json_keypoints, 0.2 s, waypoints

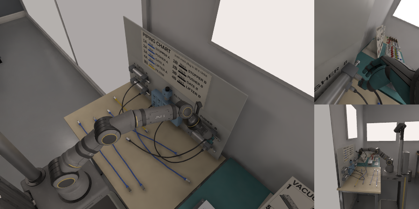R 635 -260 210, 37 6 -93, 0 -100 -7, 20, tips 12 23 104, 18 56 105, 3 55 105. Base. Camera 106 -515 1058, 43 49 -75, 76 -65 1
{"arm": {"points": [590.6, -267.1, 321.2, 635.3, -239.9, 211.4, 635.2, -279.8, 208.7], "thumb": [12.4, 22.8, 104.4], "index": [17.9, 55.6, 105.2], "middle": [3.1, 55.2, 105.3]}, "base": [0.0, 0.0, 0.000]}

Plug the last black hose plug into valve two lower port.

{"arm": {"points": [570.8, -255.8, 331.7, 615.2, -229.8, 221.5, 615.1, -269.4, 219.2], "thumb": [12.6, 22.8, 104.4], "middle": [3.1, 55.4, 105.4]}, "base": [0.0, -0.2, 0.000]}
